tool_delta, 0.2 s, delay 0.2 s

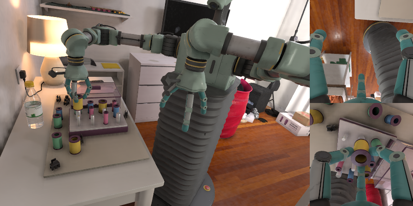R -287 387 738, 0 100 -1, -14 1 99, 35, tips 0 -26 145, 22 13 146, -22 12 146. L 135 285 523, 0 100 0, -82 0 57, 142, tips 0 82 147, 71 -41 147, -71 -41 147. Base. Camera 553, 6 45 89, 99 -14 0

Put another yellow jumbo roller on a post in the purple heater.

R501503528501500500486t500511496i485491493m514492494 L500500500500500500500
